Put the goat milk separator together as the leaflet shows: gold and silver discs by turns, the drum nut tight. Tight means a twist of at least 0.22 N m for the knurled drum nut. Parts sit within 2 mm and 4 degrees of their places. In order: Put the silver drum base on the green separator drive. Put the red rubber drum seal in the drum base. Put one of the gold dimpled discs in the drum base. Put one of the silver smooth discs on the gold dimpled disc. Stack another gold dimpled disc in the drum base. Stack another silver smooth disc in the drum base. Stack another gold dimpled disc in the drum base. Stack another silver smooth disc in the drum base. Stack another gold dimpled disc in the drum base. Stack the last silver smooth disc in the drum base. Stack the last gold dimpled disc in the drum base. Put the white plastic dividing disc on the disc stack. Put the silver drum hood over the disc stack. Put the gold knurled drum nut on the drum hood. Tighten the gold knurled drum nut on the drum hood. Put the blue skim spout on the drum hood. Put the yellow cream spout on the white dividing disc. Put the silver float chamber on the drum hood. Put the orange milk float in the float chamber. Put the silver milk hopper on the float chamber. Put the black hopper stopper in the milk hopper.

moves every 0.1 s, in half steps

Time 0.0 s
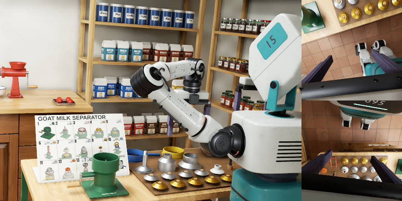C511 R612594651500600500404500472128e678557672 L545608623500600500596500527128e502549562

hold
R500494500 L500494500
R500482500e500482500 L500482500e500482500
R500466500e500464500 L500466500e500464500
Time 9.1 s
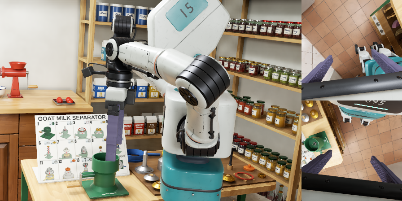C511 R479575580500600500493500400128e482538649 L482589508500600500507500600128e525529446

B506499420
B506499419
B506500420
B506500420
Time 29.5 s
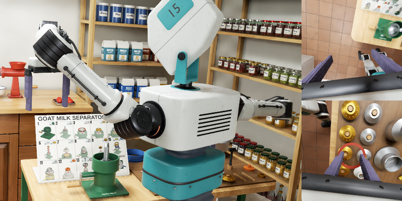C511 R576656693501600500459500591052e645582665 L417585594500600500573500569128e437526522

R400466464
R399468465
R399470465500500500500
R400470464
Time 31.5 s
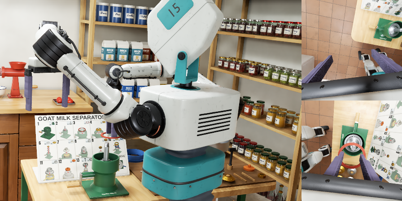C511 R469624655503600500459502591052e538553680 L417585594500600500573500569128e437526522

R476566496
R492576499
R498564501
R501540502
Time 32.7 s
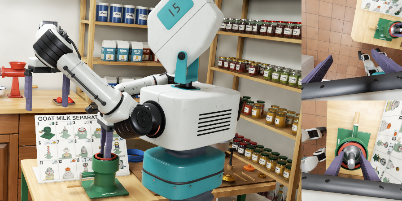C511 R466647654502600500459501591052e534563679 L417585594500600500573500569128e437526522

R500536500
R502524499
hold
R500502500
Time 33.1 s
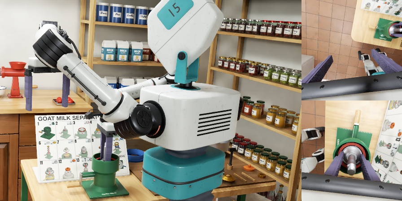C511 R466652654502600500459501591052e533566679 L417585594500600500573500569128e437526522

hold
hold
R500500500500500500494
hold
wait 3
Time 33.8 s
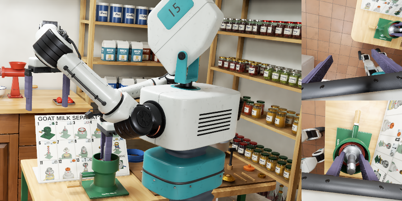C511 R466651654502600500459501591047e533566680 L417585594500600500573500569128e437526522

hold
R500502500
R500492500
R502478499
R506460501500500500505
R512454503500500500536
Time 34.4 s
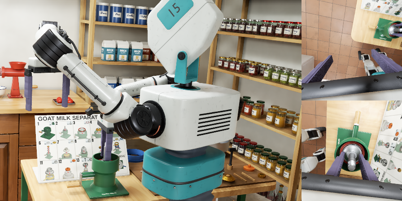C511 R466646654502600500459501591046e534563680 L417585594500600500573500569128e437526522

R521466504500506500500
R534484504500514500500
R555502508500524500500
R576518512500530500500
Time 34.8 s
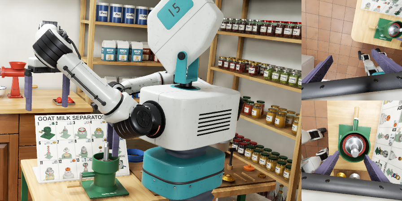C511 R474642655501600500469500595082e541559684 L417585594500600500573500569128e437526522

R585530514500532500500
R589538516500532500500
R590546513500532500500e569504529
R588550512499534498500e564504523
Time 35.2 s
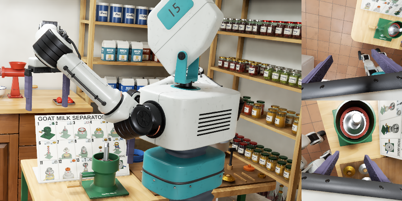C511 R494650658500600500493500600082e557560692 L417585594500600500573500569128e437526522

R587550513499534498500e566514522
R585550514500532500500
R587552513500532500500
R584550513500532500500
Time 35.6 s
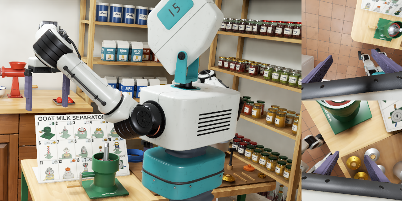C511 R513662661500600500518500598082e572564696 L417585594500600500573500569128e437526522

R574542513502528499500
R560536508502522499500
R537530504500514500500
R515524503
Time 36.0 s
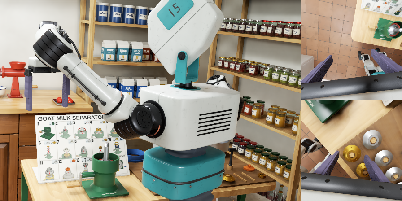C511 R525670663499600500535500594082e584569697 L418585594500600500573500569128e437526522

R504514502
R500504500
hold
hold
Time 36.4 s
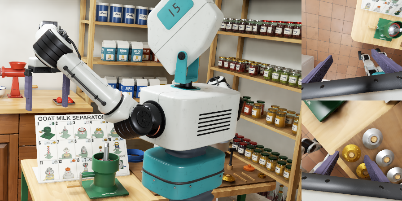C511 R526672663500600500535500594082e584570698 L417585594500600500573500569128e437526522

R500506500
R500514500
R500526500
R500532500e496530501
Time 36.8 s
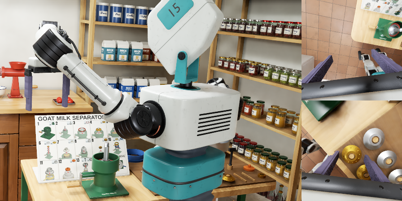C511 R526676663500600500535500594082e583572698 L417585594500600500573500569128e437526522

R500528500e501530502
R500518500
R500508500
hold
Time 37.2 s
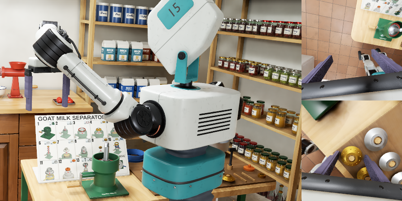C511 R526679663500600500535500594082e583576698 L417585594500600500573500569128e437526522

hold
R500500500500500500481
hold
hold
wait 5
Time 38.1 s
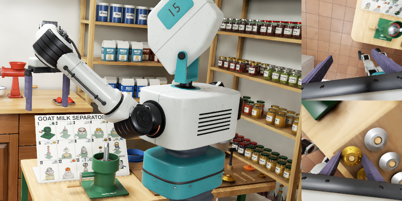C511 R526679663500600500535500594067e583576698 L417585594500600500573500569128e437526522

hold
hold
R500488500500500500494
R500474500
R493454501
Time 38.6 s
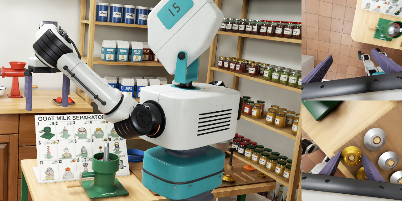C511 R526677663500600500535500594067e584575698 L417585594500600500573500569128e437526522

R480440498
R458434495
R437434491
R427434489e438462493
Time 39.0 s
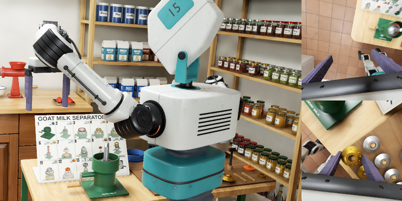C511 R517663662500600500535500594067e578568697 L418585594500600500573500569128e437526522

R424434488e434462488
R424432488e436464484
R426432490
R424432491
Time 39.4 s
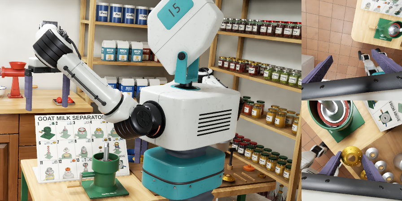C511 R501648660500600500535500594067e565560694 L417585594500600500573500569128e437526522

R423434490
R420434486
R420438486
R419448488
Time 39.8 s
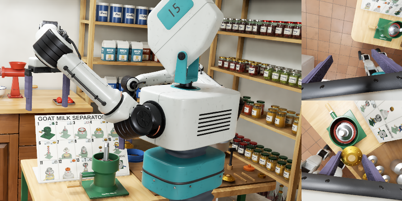C511 R484633657500600500535500594067e551555688 L417585594500600500573500569128e437526522

R420462489
R429484490
R443502492
R466516496
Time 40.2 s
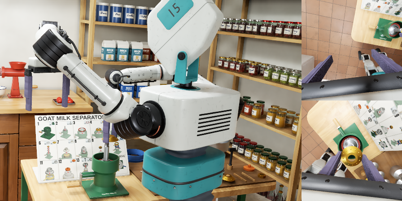C511 R468629654501600500535500594067e538555680 L417585594500600500573500569128e437526522

R486522498
hold
R500504500
R500500500
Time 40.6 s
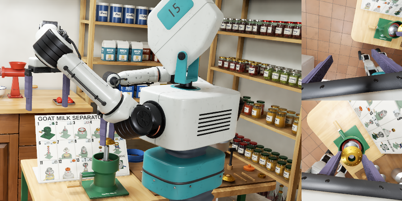C511 R466632654500600500535500594067e537556680 L417585594500600500573500569128e437526522

hold
R500502500
R500510500
R502520499
R502538499
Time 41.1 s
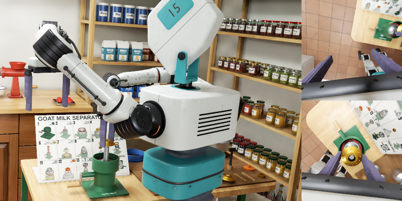C511 R466634654500600500535500594067e536557680 L417585594500600500573500569128e437526522

R500552500
R498558501
R498556501
R500550500
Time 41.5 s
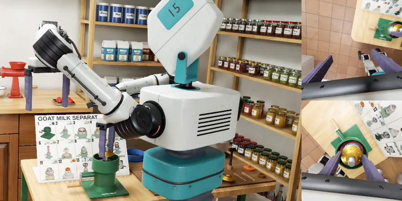C511 R466646654500600500535500594067e535563681 L417585594500600500573500569128e437526522

R500542500
R500532500
R500522500
R500510500
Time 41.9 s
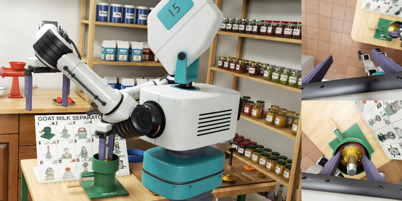C511 R466653654500600500535500594067e534567681 L417585594500600500573500569128e437526522

hold
hold
R500506500500500500514
R500506500500500500506
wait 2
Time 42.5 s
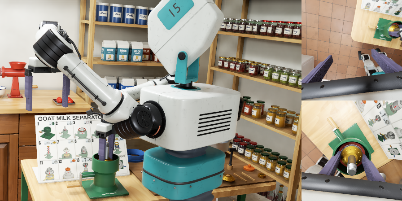C511 R466653654500600500535500594067e534567681 L418585594500600500573500569128e437526522

hold
hold
hold
R498492501
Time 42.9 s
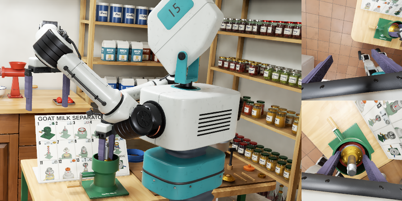C511 R466653654500600500535500594073e534567681 L418585594500600500573500569128e437526522

R500478500e502482499
R503458500
R507446499500500500509
R522456498
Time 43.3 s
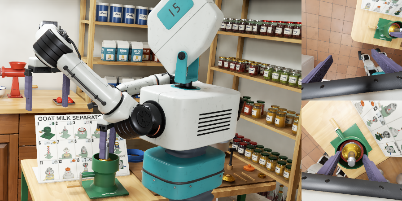C511 R467644654499600500535500594073e536562681 L417585594500600500573500569128e437526522

R540476499
R562494504
R581508512
R588520527
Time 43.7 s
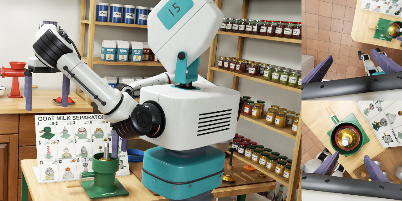C511 R482644656499600500535500594082e546559687 L417585594500600500573500569128e437526522

R585530543
R577542549
R571552551e571520525
R568556553e566520519
